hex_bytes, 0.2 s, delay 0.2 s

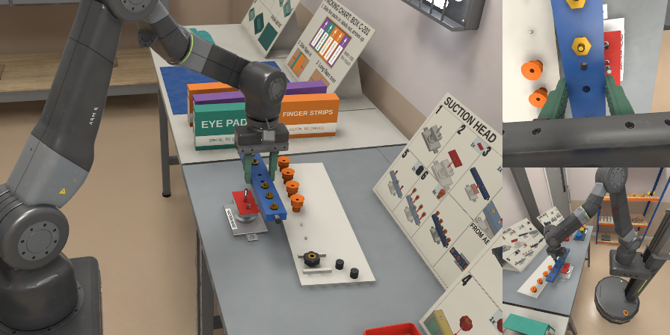R 46 695 1110, 0 100 0, -98 0 -21, 44. Base. Camera 809, 2 52 85, 100 -4 0

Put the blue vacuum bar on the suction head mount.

80E84E8547F58027ECB16800800800
